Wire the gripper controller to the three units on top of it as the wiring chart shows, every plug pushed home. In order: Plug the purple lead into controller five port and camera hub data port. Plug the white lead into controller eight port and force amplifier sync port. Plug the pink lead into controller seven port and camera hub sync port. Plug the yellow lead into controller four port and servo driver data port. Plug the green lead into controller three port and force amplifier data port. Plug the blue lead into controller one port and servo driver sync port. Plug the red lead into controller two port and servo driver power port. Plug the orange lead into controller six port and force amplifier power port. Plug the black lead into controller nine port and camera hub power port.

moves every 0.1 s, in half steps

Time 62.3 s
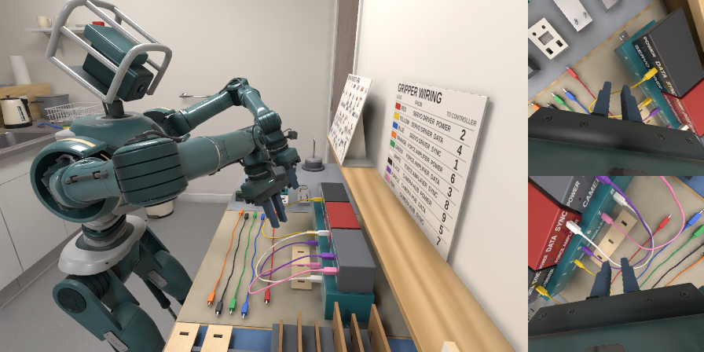C521 R506595412531594490428517432018e458536349 L519595471534594503558481421018e476527538

R453504439497536508500 L448504520508466505500
R453504439495536508500 L447504518508466505500
R453504441494534507500 L448506520507464506500
R454506443496534506500 L448508520507464506500
R455512445496536506500e470500473 L449512518508464505500
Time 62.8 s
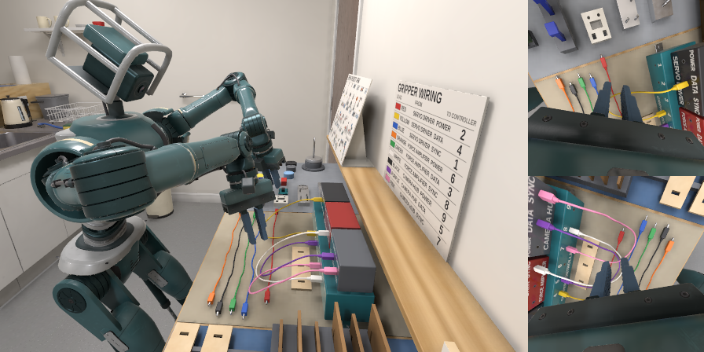C521 R495596397522595479411511456018e449536339 L506596476527594518580489441018e475522535

R460524451494534507500 L455524516508464505500
R466538457494534507500 L461536515507464506500
R471550464495536508500 L466550513507466506500
R472558468495536508500 L469558510508466505500
R476558473496532506500 L473558508506466504500e519522471
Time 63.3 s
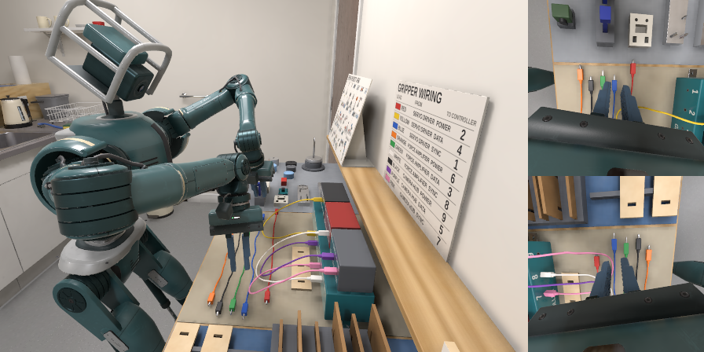C521 R484607384505595469400502492018e446541335 L494607480512593534596497474018e478525529

R480554476495530504500 L476554509506470504500
R482540481497522503500 L481540507505478502500
R489526489499514503500 L486526503503486503500
R494512496 L492512501501492502500
R497504499500502500500 L498504501
